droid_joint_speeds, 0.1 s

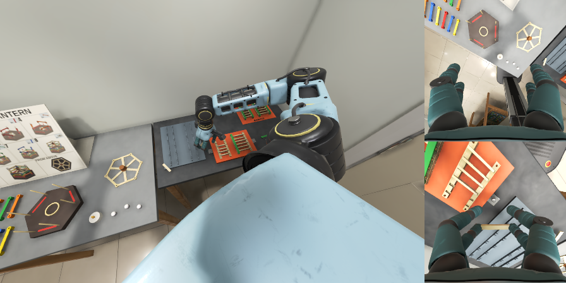R joints 49 75 -74 121 69 -75 -53, 368 -296 867, 0 0 -100, -18 98 0, 38, tips 19 -28 130, 19 26 130, -19 32 131, -19 -33 131. L joints 98 40 -70 76 -90 115 -53, 533 249 1180, 0 0 -100, 0 -100 0, 112, tips 19 66 131, 19 -66 131, -19 -66 131, -19 66 131. Torso joints 744. Base. Head -47 57. Camera 102 -52 1431, 38 -40 -84, -73 -69 0

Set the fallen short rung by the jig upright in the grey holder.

[0.24, -0.49, 0.00, -0.66, 0.14, -0.45, -1.54, 0.66, 0.000, 0.000, 0.000, 0.000, 0.000, 0.000, 0.000, 0.000, 0.000, 0.000, 0.000, 0.000, 0.00, 0.00, 0.00, -0.01, 0.00, 0.00, 0.00, 0.00, 0.000, 0.000, 0.000, 0.000, 0.000, 0.000, 0.000, 0.000, 0.000, 0.000, 0.000, 0.000, 0.000, 0.000, 0.000, 0.00, 0.00, 0.00]
